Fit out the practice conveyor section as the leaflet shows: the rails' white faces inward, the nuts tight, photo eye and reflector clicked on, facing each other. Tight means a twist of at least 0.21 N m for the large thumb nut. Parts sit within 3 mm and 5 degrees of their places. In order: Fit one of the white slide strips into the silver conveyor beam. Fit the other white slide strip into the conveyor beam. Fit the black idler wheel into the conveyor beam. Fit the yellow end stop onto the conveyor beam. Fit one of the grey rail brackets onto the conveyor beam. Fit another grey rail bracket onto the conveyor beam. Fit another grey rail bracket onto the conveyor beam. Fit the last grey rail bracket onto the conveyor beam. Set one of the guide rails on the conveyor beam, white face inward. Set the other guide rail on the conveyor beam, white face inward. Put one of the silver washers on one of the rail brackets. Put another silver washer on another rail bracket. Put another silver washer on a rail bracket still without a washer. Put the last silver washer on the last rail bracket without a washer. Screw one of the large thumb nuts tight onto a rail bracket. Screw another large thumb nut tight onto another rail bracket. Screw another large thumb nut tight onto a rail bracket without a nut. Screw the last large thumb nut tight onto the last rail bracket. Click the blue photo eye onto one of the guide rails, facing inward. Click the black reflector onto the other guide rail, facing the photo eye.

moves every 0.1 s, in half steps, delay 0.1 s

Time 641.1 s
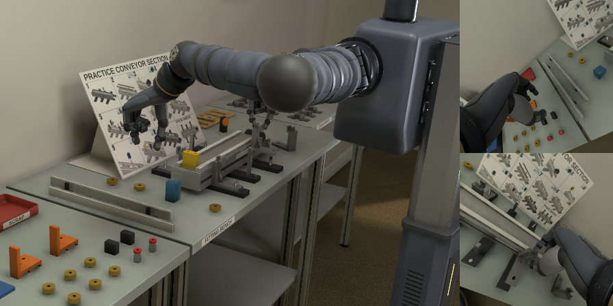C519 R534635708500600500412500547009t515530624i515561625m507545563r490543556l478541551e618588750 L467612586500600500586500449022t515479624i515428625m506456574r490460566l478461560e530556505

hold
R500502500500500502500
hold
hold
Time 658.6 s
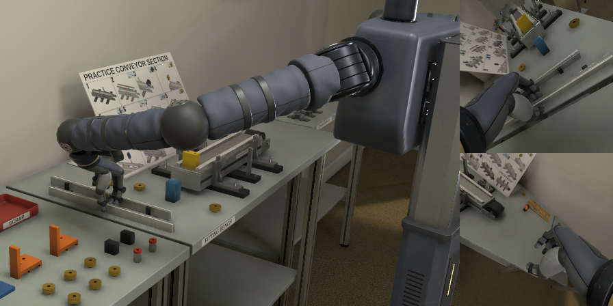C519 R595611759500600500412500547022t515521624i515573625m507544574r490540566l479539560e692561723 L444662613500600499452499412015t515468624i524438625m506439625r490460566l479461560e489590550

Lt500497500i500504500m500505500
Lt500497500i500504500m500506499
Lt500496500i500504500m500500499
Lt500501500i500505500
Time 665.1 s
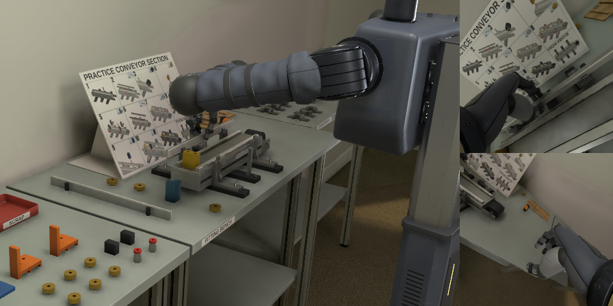C519 R595611760500600500412500547022t515521624i515573625m507544574r490540566l479539560e692561723 L494642698497600500585502448012t515469624i524441625m508442625r490457555l478458551e488591608

Lt500501500r500501504l500502504
L500500498r500501507l501502506
Lm499498501
Lr500501505l501500504
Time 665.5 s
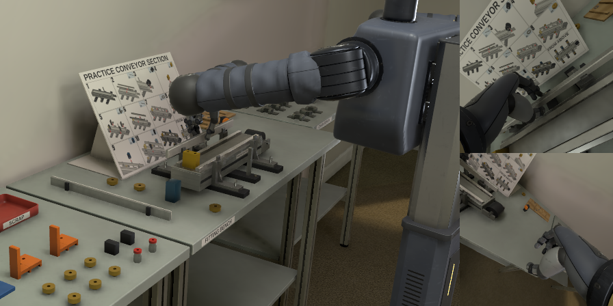C519 R595611759500600500412500547022t515521624i515573625m507544574r490540566l479539560e692561723 L494642698497600500585502448021t515472625i524436625m507436625r490459560l478460555e488591608

Lr500500502l500500502
L500500500m500499500
L500498500
L500482500
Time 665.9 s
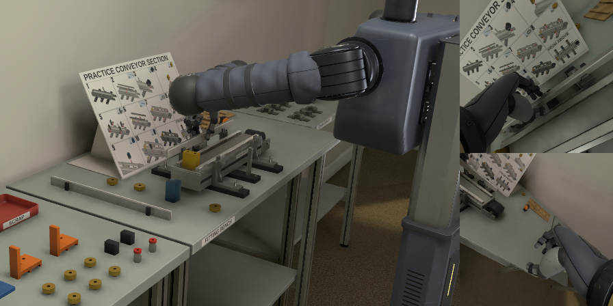C519 R595611760500600500412500547022t515521624i515573625m507544574r490540566l479539560e692561723 L494642697497600500585502448021t515472625i524435625m506435625r490459566l478461559e488591608

L498462498t500502500i500497500m500497500
L482454478500508500500m500498500e481468472
L465456453500520500500i500498500
L448472431500532500500
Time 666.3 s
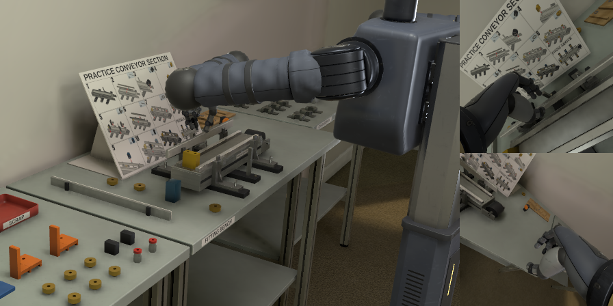C519 R595612760500600500412500547022t515521624i515573625m507544574r490540566l479539560e693561723 L492634695497600500583502444025t515473625i524433625m506433625r490459566l478461559e486587606

L440492421500542498500
L438504419498548498500
L440508421498552498500e495476380
L442510425500554498500
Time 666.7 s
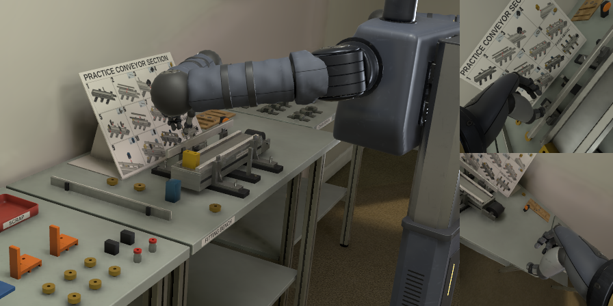C519 R595611759500600500412500547022t515521624i515573625m507544574r490540566l479539560e692561723 L479633678498600500561501421026t515474625i524433625m506433625r490459566l478461559e481583582

L442512425500556498500
L442512427500556498500
L442510429500556498500
L444510429500554500500
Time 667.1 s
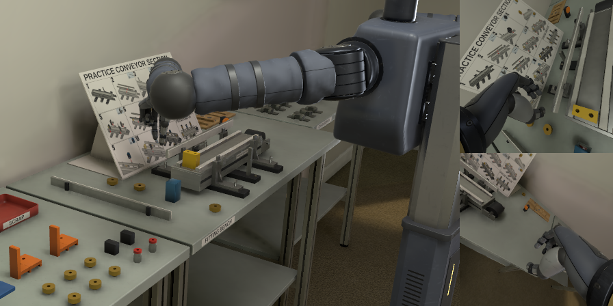C519 R595611759500600500412500547022t515521624i515573625m507544574r490540566l479539560e693561723 L467635662499600500524500403026t515474625i524433625m506433625r490459566l478461559e483579561

L446510429500554500500
L444514427498554500500
L442516427500554500500
L444526427500550498500
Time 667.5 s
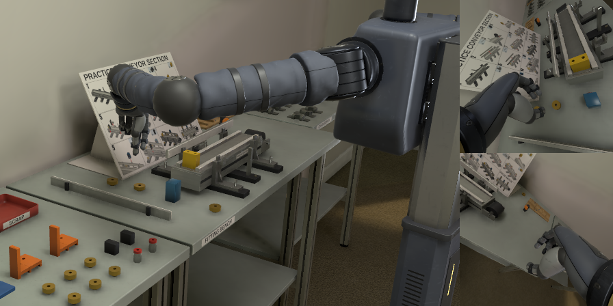C519 R595611759500600500412500547022t515521624i515573625m507544574r490540566l479539560e693561723 L454638646499600500485500401026t515474625i524433625m506433625r490459566l478461559e485580554

L444534427498544500500
L451544437498534500500
L463552451500524500500e495518526
L479552472500514500500e498514522
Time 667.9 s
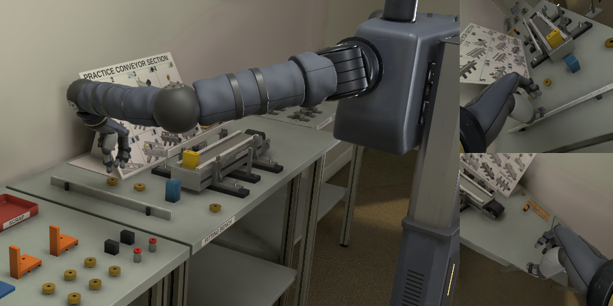C519 R595611759500600500412500547022t515521624i515573625m507544574r490540566l479539560e693561723 L443646631501600500457500410026t515474625i524433625m506433625r490459566l478461559e485584557

L490542488498506502500
L498526496
L500512500
L500502500
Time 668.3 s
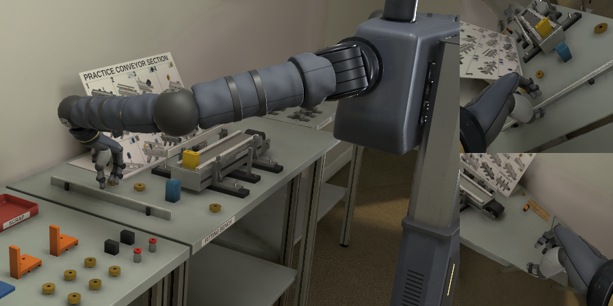C519 R595611760500600500412500547022t515521624i515573625m507544574r490540566l479539560e693561723 L441654628500600500453500412026t515474625i524433625m506433625r490459566l478461559e484587560

hold
hold
L500512502
L500528502
L500534502
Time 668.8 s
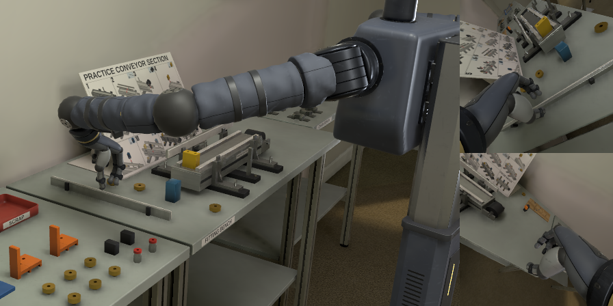C519 R595611759500600500412500547022t515521624i515573625m507544574r490540566l479539560e692561723 L441655628500600500453499412026t515474625i524433625m506433625r490459566l478461559e484588561

L500530500
L502522500
L500510500t500497500i500502500m500502500
L498504500t500494500i500505500m500505500
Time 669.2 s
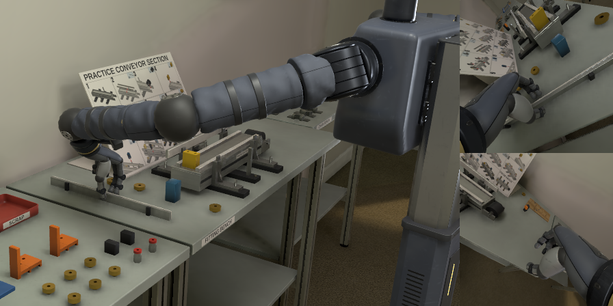C519 R595611760500600500412500547022t515521624i515573625m507544574r490540566l479539560e692561723 L441661629500600499453499412026t515474625i524433625m506433625r490459566l478461559e485591563

L500506500t500494500i500505500m500505500
Lt500495500i500505500m500505500
Lt500495500i500505500m500505500
Lt500495500i500505500m500505500
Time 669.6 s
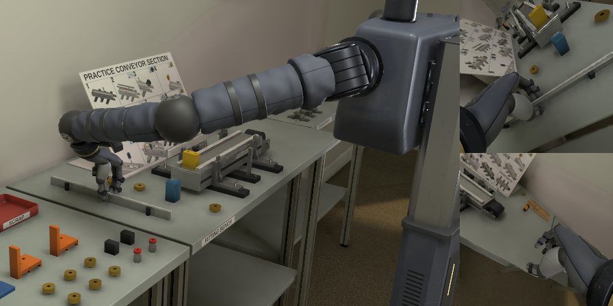C519 R595611760500600500412500547022t515521624i515573625m507544574r490540566l479539560e692561723 L441662629500600499453499412014t515468625i524438625m506438625r490459566l478461559e485591563

Lt500495500i500505500m500506500
L500500500t500499500i500506500m500506500
Lt500495498i499502499m500502498
Lt501488496i499504498m500504497r500500498l501499498
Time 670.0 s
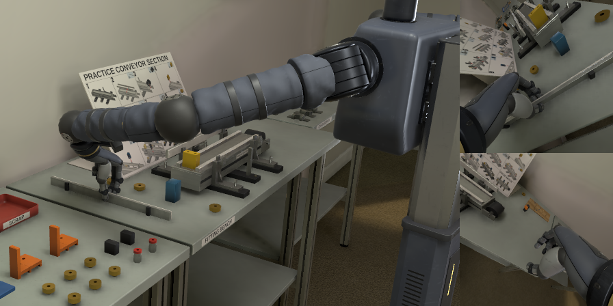C519 R595611759500600500412500547022t515521624i515573625m507544574r490540566l479539560e692561723 L441662629500600500453499412007t515465625i524442626m506442626r490459566l478461559e485591563

Lt502480493i498506497m499506496r500500497
Li498507497l501500497
Li498508497m499508496r500500497l500500498
Li499509497r500500497l500500498
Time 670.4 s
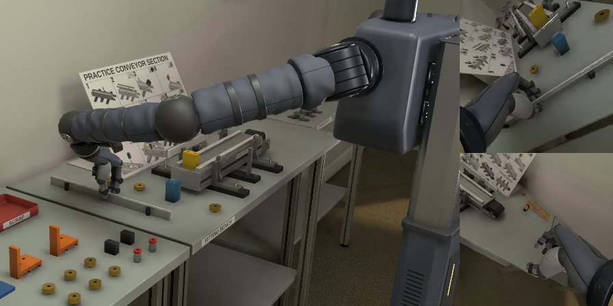C519 R595611759500600500412500547022t515521624i515573625m507544574r490540566l479539560e692561723 L441662629500600499453499412005t515463624i523443625m506443625r490459563l479460557e485591563

L500488500l500500498
L500472500r500500497l501499498
L504444502
L510418506500496500500r500499497l500499498
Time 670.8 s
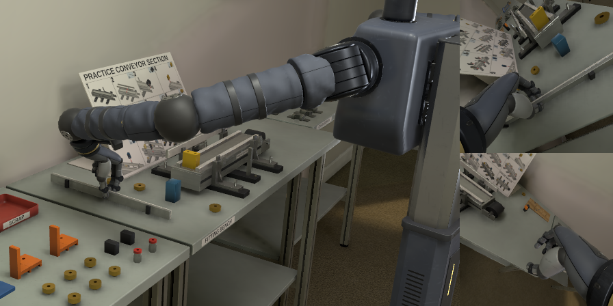C519 R595612760500600500412500547022t515521624i515573625m507544574r490540566l479539560e692561723 L441660629500600499453499412005t515463624i524443625m506443625r490460560l479460554e485590562

L524402515500490500500e499456462
L539400527500484498500e503452458
L559414539502474498500r499499498l500499498
L573432550500464500500
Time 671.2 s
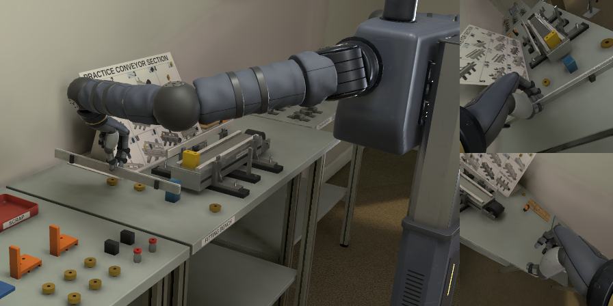C519 R595611759500600500412500547022t515521624i515573625m507544574r490540566l479539560e692561723 L446641632500600499459499409005t515463624i524443625m506443625r490459557l479459552e485582554

L583454554500456500500
L587472558500452498500
L587484556500448498500
L583488556502448500500
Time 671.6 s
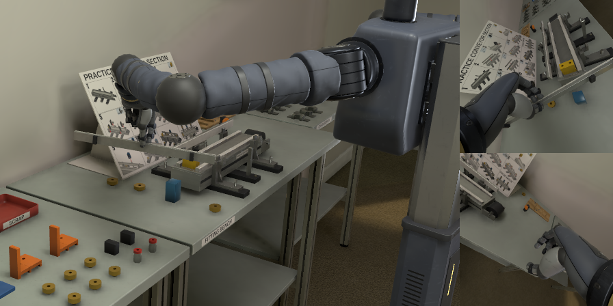C519 R595611759500600500412500547022t515521624i515573625m507544574r490540566l479539560e692561723 L463630643500600499489499401005t515463624i524443625m506443625r490458556l478458551e487577547

L583494554502448498500
L583494554500446498500e485514542
L581492556500442500500e481524564
L583492560502442500500e478524586
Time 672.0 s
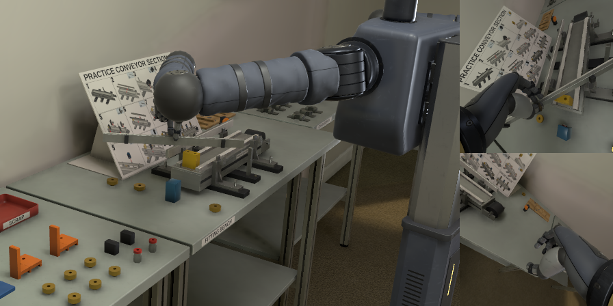C519 R595611759500600500412500547022t515521624i515573625m507544574r490540566l479539560e692561723 L481629655500600499528499404005t515463624i524443625m506443625r490458556l478458551e485577552

L585494560502442500500
L587494560500444500500
L589494560500446500500
L591498562500450500500e511510658
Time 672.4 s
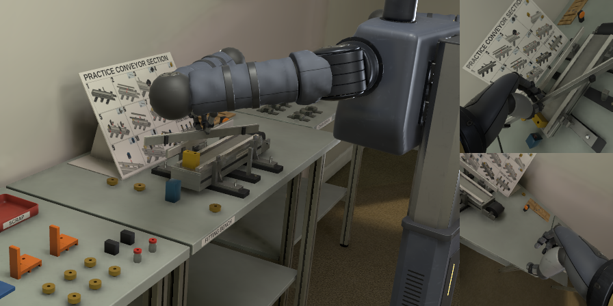C519 R595611759500600500412500547022t515521624i515573625m507544574r490540566l479539560e692561723 L499627668500600500565500424005t515463624i524443625m506443625r490458556l478458551e481583575

L587508558498458500500e525510649
L575516552498468500500e535522623
L557526537500478500500e536528587
L530532519500488500500e523522545
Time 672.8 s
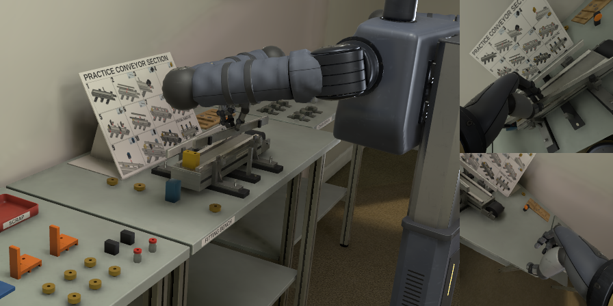C519 R595612760500600500412500547022t515521624i515573625m507544574r490540566l479539560e692561723 L516628679500600500584500445005t515463624i524443625m506443625r490458556l478458551e486587605

L510530504e512516514
Le504506502
L500502500
L502500500
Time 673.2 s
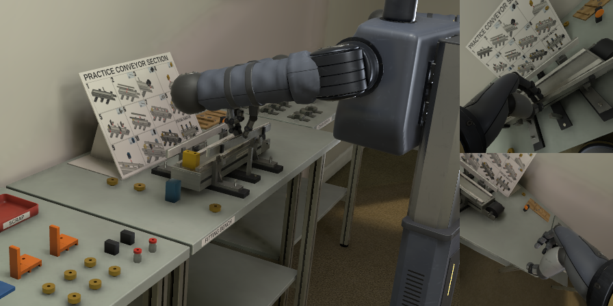C519 R595611759500600500412500547022t515521624i515573625m507544574r490540566l479539560e692561723 L521634683500600500588500452005t515463624i524443625m506443625r490458556l478458551e489591611

hold
hold
L498500500502498498500
L496500500506496496500i497509496m500507497r500499500
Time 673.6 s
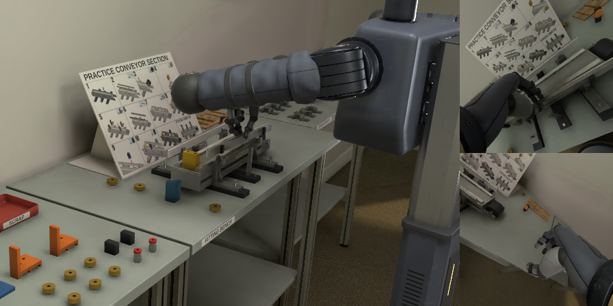C519 R595612760500600500412500547022t515521624i515573625m507544574r490540566l479539560e692561723 L522635683500600500588500452005t515463624i524443625m506443625r490458556l478458551e489591611

L496500500506496496500
L496500500
hold
hold
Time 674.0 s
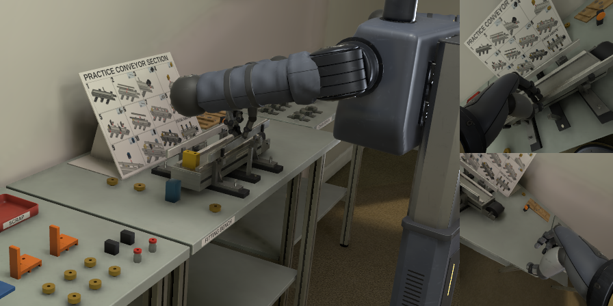C519 R595611760500600500412500547022t515521624i515573625m507544574r490540566l479539560e692561723 L521635683503600504589499454005t515463624i523443625m506443625r490457556l478458551e489592609

hold
L500502500
L502506500500502500500
L502508500498502500500
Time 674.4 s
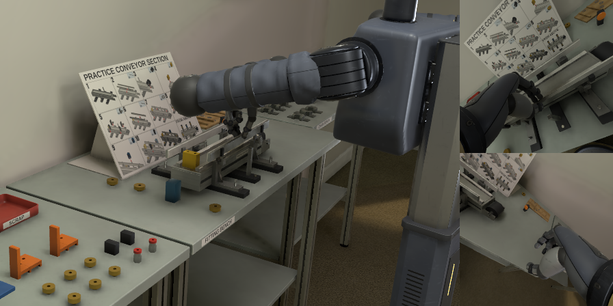C519 R595612760500600500412500547022t515521624i515573625m507544574r490540566l479539560e693561723 L521635684503600504589499454005t515463624i523443625m506443625r490457556l478458551e489592609

L500510500
L500510500
L502510498
L500510498
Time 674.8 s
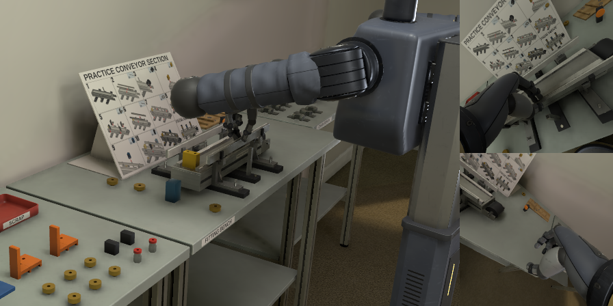C519 R595612760500600500412500547022t515521624i515573625m507544574r490540566l479539560e692561723 L521638684503600503588499453005t515463624i523443625m506443625r490457556l478458551e489593609

L500510500
L500508500
hold
hold
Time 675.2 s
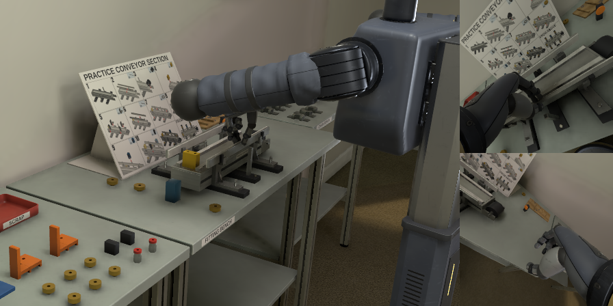C519 R595611760500600500412500547022t515521624i515573625m507544574r490540566l479539560e692561723 L521640684503600503588499453005t515463624i523443625m506443625r490457556l478458551e489594609

L500500500t502484494i499508497m500506497
Lt501493498i500504499m500503499
Lt500501500i500499500m500499500
Lt500502500i500498500m500498500
Lt500503500i499497500m500497500
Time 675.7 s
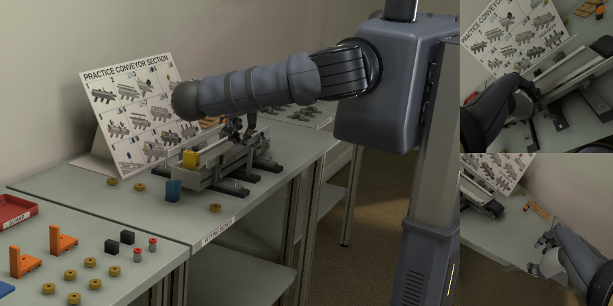C519 R595611759500600500412500547022t515521624i515573625m507544574r490540566l479539560e692561723 L521640684503600503589499454006t515464625i523443625m506442625r490457556l478458551e489594609

Lt500503500i499496500m500496500
Lt500506500i500495500m500495500r500502502l500501501
Lm500496500r500502506l501502505
Li501497500r500500505l500501504
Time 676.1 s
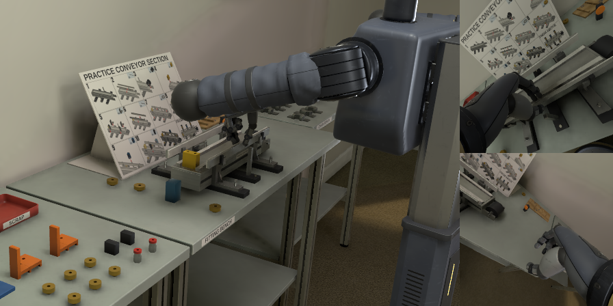C519 R595612760500600500412500547022t515521624i515573625m507544574r490540566l479539560e692561723 L521640684503600503589499453015t515468625i523438625m506438625r490458556l478458551e489594609

Lr500500503l500501503
Lr500500502l500500502
Lr500500502
Lr500500502l500500502
Lr500500502
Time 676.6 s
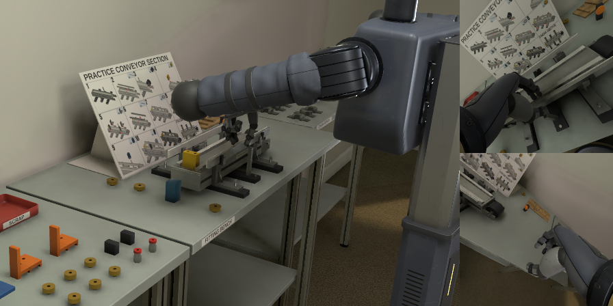C519 R595611760500600500412500547022t515521624i515573625m507544574r490540566l479539560e692561723 L521640684503600503589499453021t515472625i524435625m506436625r490459563l478460557e490594609

Lr500500502l500500502
L498484498r500500502
L496462496l501500501
L474450479r500501501e481468476
L447450455500502500500r500501501l501501501e467460437
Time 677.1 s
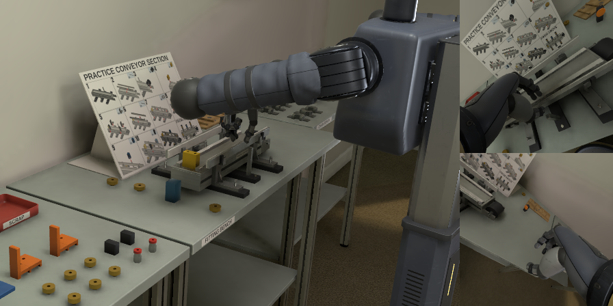C519 R595612760500600500412500547022t515521624i515573625m507544574r490540566l479539560e692561723 L521638683503600503589499454021t515472625i524435625m506436625r490459565l478460558e489593609

L423456436e464462405
R498498498 L414466426500502500500e470468387
L410474422e481474378
L412478420498502500500e491472376
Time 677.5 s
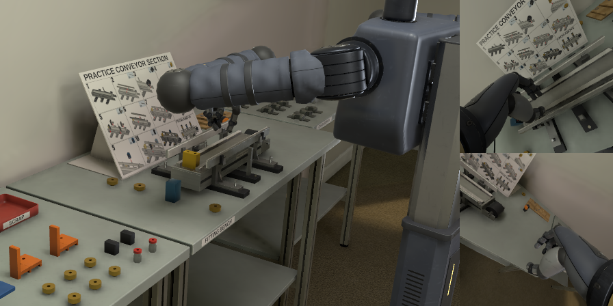C519 R595611760500600500412500547022t515521624i515573625m507544574r490540566l479539560e692561723 L506627671502600503588499453021t515472625i524435625m506436625r490460566l479461560e482585590

L416480418498502502500e501472374
L422480412e513472372
L430480404
L438480397498502500500
